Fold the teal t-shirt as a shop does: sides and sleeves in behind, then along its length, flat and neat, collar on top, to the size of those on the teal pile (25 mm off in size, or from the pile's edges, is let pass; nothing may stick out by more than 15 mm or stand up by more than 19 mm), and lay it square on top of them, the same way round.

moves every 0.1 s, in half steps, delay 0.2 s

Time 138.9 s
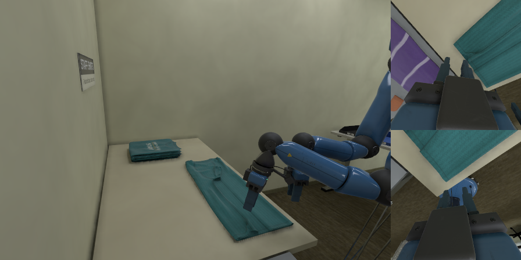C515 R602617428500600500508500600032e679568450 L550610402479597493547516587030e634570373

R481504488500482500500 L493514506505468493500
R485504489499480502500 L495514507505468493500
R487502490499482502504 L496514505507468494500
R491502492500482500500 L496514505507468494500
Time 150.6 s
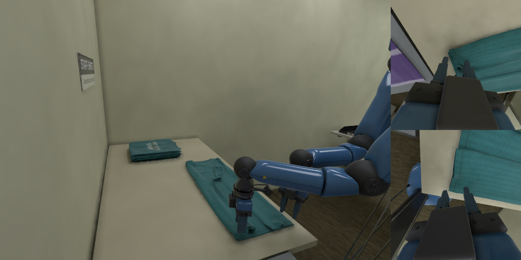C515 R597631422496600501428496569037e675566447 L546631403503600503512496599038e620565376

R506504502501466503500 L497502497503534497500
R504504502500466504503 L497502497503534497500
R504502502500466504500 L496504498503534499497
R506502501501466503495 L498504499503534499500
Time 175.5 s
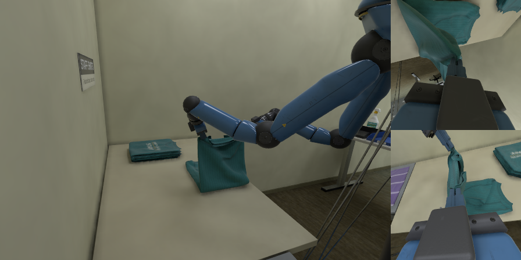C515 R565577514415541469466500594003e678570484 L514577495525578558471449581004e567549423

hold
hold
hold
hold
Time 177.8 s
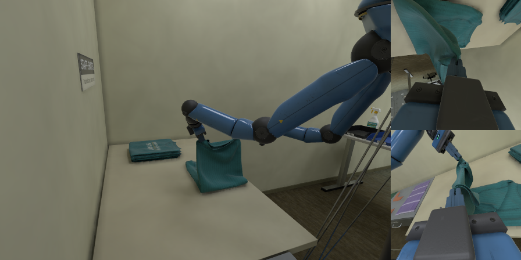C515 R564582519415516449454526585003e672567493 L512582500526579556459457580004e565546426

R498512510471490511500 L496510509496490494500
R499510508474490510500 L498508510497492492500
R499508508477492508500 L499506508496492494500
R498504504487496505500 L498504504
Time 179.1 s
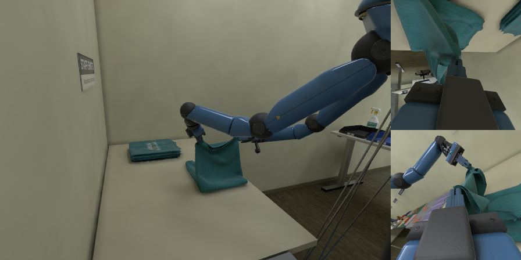C515 R563586522421488440441545568002e660557507 L511585503526579555448464577004e563543429

hold
R500500500 L501500503
R499506506499504497500 L499506508496496498500
R497514512498510495500 L495514511494494498500
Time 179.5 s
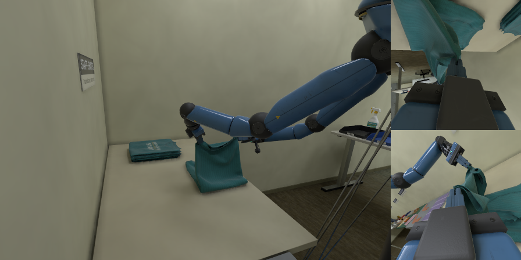C515 R563586522421488440441545568002e660557507 L511585503527579555447464577004e563543429

R495520515497514492500 L494518515494492498500
R495520517496516489500 L493520517494492498500
R495518517496514489500 L495516515494492499500
R495518515497512492500 L498514510494492499500
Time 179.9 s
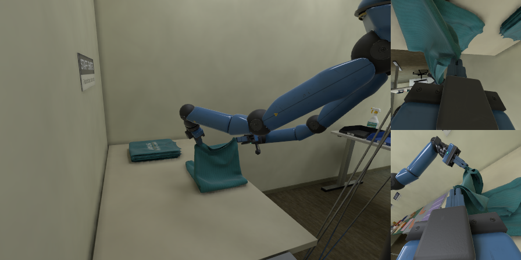C515 R562589525416491446449548571002e661558506 L510589506526581553443468576004e562540431

R499510508498508495500 L499508506
R499502502
hold
hold
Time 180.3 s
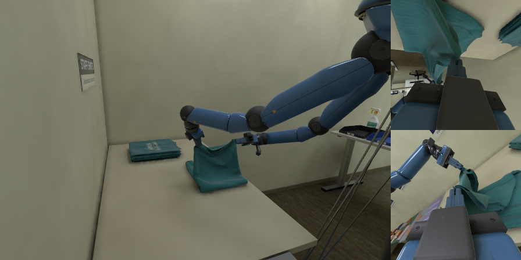C515 R561592527412494453457552574002e663560504 L509592508524582552440471575004e561538433

hold
hold
R503500499 L501500498 B501500500
R503500497 L502500496 B502500500
R504500495 L502500494 B503499500
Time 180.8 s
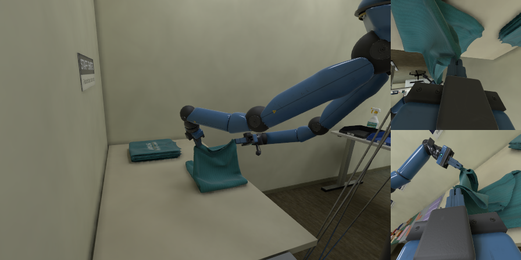C515 R561592527412494453457552574002e663560504 L509592508524582552440471575004e561538433

R503500493 L504500495 B503499501
R506500492 L505498493 B504499501
R508500491 L508498492 B505498500
R508498491 L508500491 B506498500
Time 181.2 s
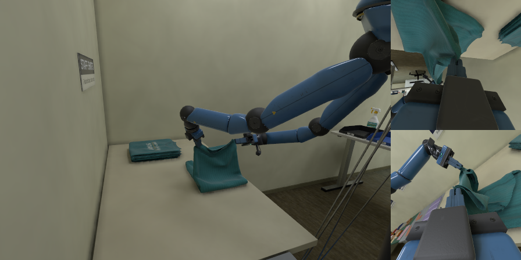C515 R561592527412494453457552573002e663561503 L509592508524582552440471575004e561539433

R509500489 L509500489 B507498501
R510500487 L510500487499500497500 B508498501
R510500487 L510500487 B509497501
R511500485 L510498487 B510497501
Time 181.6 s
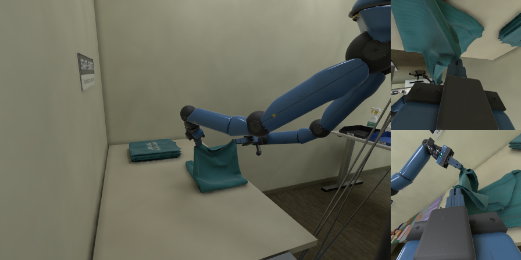C515 R561592527412494453457552574002e664563503 L509592508524582552440471575004e562543434

R512498483500502500500 L513500486500500500500 B510497502
R514500482 L513500484 B511498502
R515498480 L515498480 B511497501
R514498478 L513498480500502500500 B512497501
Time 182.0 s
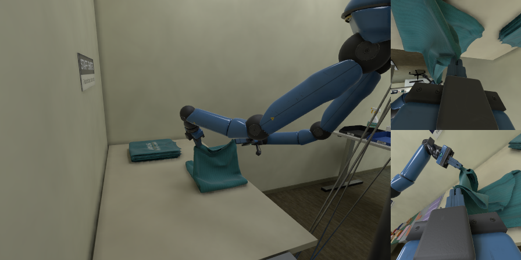C515 R561592527412495453457552574002e666566503 L509592508525582551440471574004e562546435

R516500479 L515502480 B513496502
R518500479 L515500480 B514496502
R518500479 L518500479 B514496501
R518500478 L518498479 B514496501
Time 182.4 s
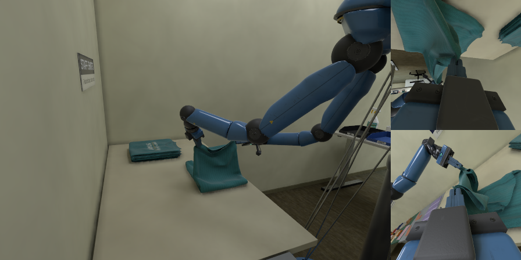C515 R561592527412495453457552574002e667568503 L509592508525582552440471575004e562550436

R517498475500502500500 L518500478 B514496502
R517498475 L519500476 B515496502
R519500476 L517500475 B516496502
R519500476 L517500475500502500500 B516496502
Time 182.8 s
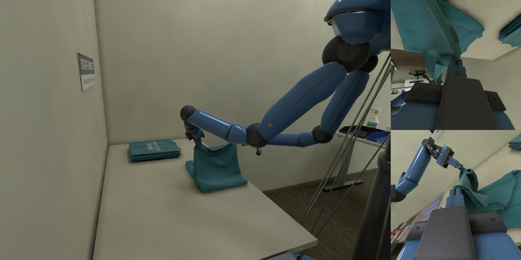C515 R561592527412495453457552574002e669571503 L509592508524582552440471574004e563555438

R519500476 L518500478 B515496502
R520500474 L519500476 B516495502
R521498472 L519498476 B516495502
R521498472499502502500 L519498476 B516496502
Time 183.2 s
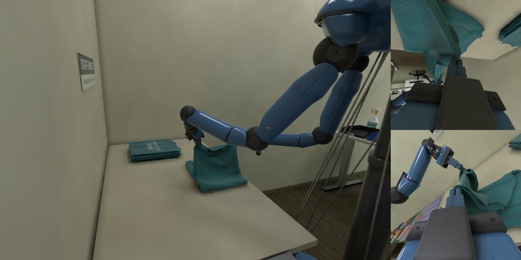C515 R561592527412495452457552574002e670572504 L509592508524582552440471575004e564559439

R520500474 L519500476499502497500 B516496502
R518500473 L519500476 B517495502
R517500475 L519500476 B516495502
R519500476 L519500476500500500500 B516496502
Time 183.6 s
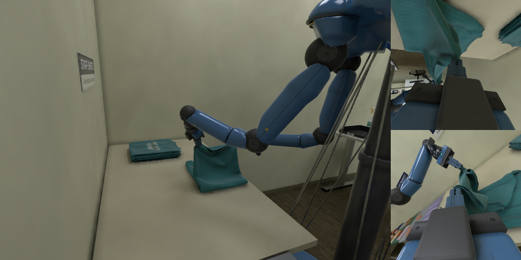C515 R561592527412494453457552574002e672573505 L509591508525582551440471575004e564562442

R522500475500502500500 L519500476 B516496502
R520498474 L519500476 B515496502
R518498473 L519500476 B515496502
R519500476 L517498477500502500500 B515496502
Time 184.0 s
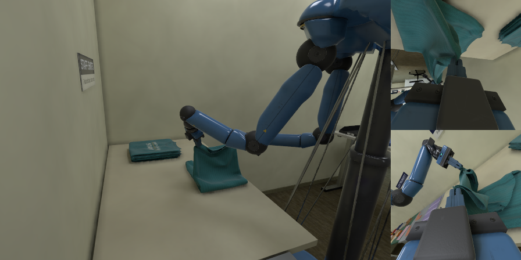C515 R561592527412494453457552574002e673573507 L509592508525582552440471574004e564565445

R518500478 L517500477 B515495501
R516500479 L517500481 B514496501
R516500479 L517500481 B513496502
R518500479 L516498479 B513496502
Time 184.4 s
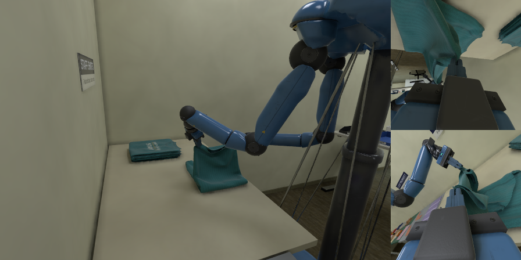C515 R561592527412494453457552574002e674573509 L509592508525582552440471575004e565567447

R516498479500502500500 L516498479 B513496502
R515500480 L514500482 B512497501
R512500481 L512500483 B510497501
R513500484 L513500484 B510497501
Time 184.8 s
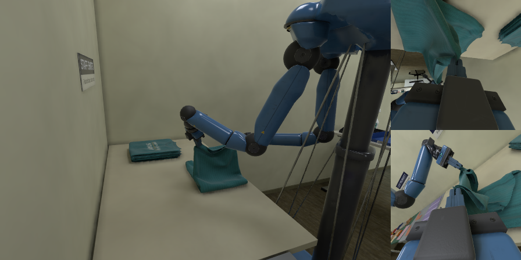C515 R561592527412494453457552574002e676573511 L509591508524582552440471574004e565568449

R513498484 L513498486500502500500 B510498501
R511498485 L510498487 B509498501
R508500486 L508500486 B508498501
R510500487 L510500487 B508498501
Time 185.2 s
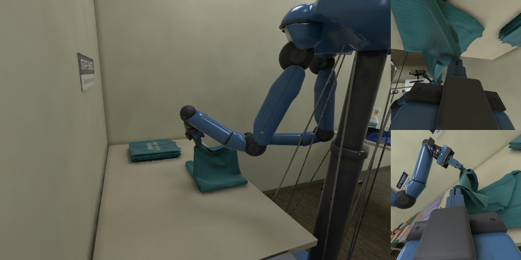C515 R561592527412494453457552574002e677572513 L509591508525582552440471575004e565569451

R509500489 L508500491 B507498501
R508500492 L506500492 B505498501
R507498494500502500500 L506500492 B504499501
R506498492 L507500494 B504499500
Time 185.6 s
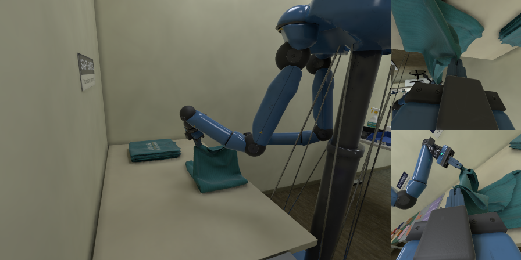C515 R561592527412494452456552573002e677571515 L509592508525582552440471575004e566570453

L504500495 B503499500
R502500496 B502499501
R503500499 L501500498
hold
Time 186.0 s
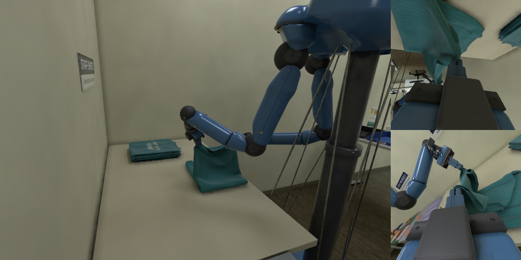C515 R561592527412494453457552574002e678571516 L509592508525582552440471575004e566570454

hold
hold
hold
R497510507494500498500 L496510509497496497500
